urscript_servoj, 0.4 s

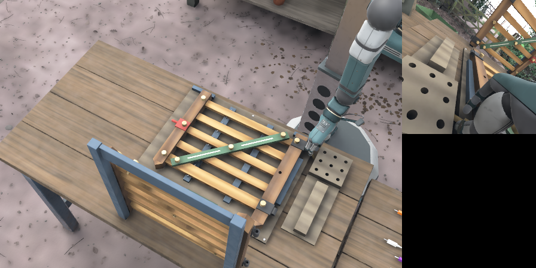R joints 96 58 127 -49 4, 33 -452 39, 3 -13 -99, -16 -98 12, 7, tips 15 31 124, 16 62 126, 6 44 75. Torso joints 797. Base. Camera 229 -1300 1397, -35 40 -85, 76 65 0
servoj([1.6690, 1.0152, 2.2174, -0.8637, 0.0773])
rq_move(236)
set_thumb([0.015, 0.031, 0.124])
set_index([0.016, 0.062, 0.126])
set_middle([0.006, 0.044, 0.075])
set_torso([0.797])
set_base([0.000, 0.000, 0.0000])

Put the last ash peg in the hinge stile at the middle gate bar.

servoj([1.6693, 1.0237, 2.2109, -0.8668, 0.0772])
rq_move(235)
set_index([0.015, 0.062, 0.126])
set_middle([0.006, 0.044, 0.074])
set_base([0.000, 0.000, -0.0002])
